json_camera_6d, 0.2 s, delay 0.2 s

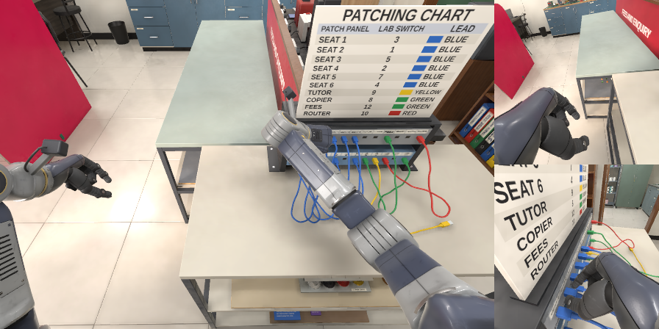R 205 -80 744, 8 8 99, 100 -2 -8, 7, tips 17 31 124, 15 61 127, 7 45 62, -10 44 55, -22 42 51. L -331 50 556, 40 51 76, 37 66 -65, 18, tips 15 -24 125, 15 -70 126, 6 -43 75, -10 -40 66, -21 -39 60. Base. Head 0 47. Camera 1493, 0 -68 -73
{"right": {"position": [0.205, -0.080, 0.744], "rotation": [-0.016, -0.996, 0.083, 0.997, -0.022, -0.076], "gripper": 0.007, "thumb": [0.017, 0.031, 0.124], "index": [0.015, 0.061, 0.127], "middle": [0.007, 0.045, 0.062], "ring": [-0.010, 0.044, 0.055], "little": [-0.022, 0.042, 0.051]}, "left": {"position": [-0.331, 0.050, 0.556], "rotation": [0.834, -0.546, -0.077, 0.374, 0.664, -0.648], "gripper": 0.018, "thumb": [0.015, -0.024, 0.125], "index": [0.015, -0.070, 0.126], "middle": [0.006, -0.043, 0.075], "ring": [-0.010, -0.040, 0.066], "little": [-0.021, -0.039, 0.060]}, "base": [0.000, 0.000, 0.000], "head": [-0.001, 0.820]}

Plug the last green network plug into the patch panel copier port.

{"right": {"position": [0.205, -0.083, 0.698], "rotation": [-0.055, -0.995, 0.082, 0.997, -0.058, -0.042], "gripper": 0.014, "thumb": [0.015, 0.026, 0.124], "index": [0.015, 0.068, 0.126], "middle": [0.006, 0.044, 0.069], "ring": [-0.010, 0.041, 0.063], "little": [-0.021, 0.038, 0.056]}, "left": {"position": [-0.279, 0.063, 0.568], "rotation": [0.947, -0.305, -0.102, 0.143, 0.683, -0.716], "gripper": 0.018, "thumb": [0.015, -0.024, 0.125], "index": [0.015, -0.071, 0.126], "middle": [0.006, -0.043, 0.075], "ring": [-0.010, -0.040, 0.066], "little": [-0.021, -0.039, 0.060]}, "base": [0.000, 0.000, 0.001], "head": [-0.004, 0.819]}
